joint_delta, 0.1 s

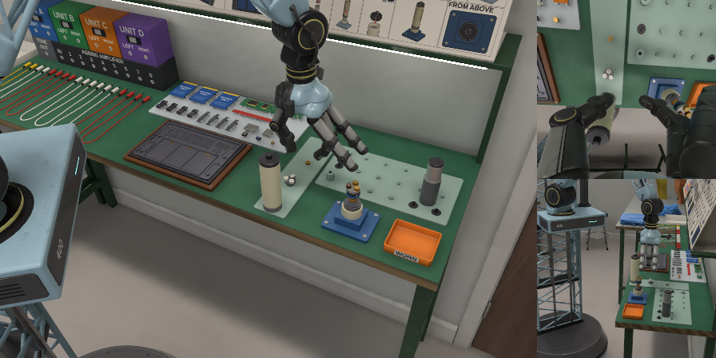R joints -29 35 -7 113 5 32 57, 625 230 137, 3 -2 -100, 78 -63 3, 42, tips 0 -34 176, 30 122 159, 0 32 178, -30 122 160. Torso joints 606. Base. Camera 435 -570 773, 10 74 -66, 98 -18 -6

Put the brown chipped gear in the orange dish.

R585491538470472542350499t500499500i500504496m500500500r500503497 B500500500
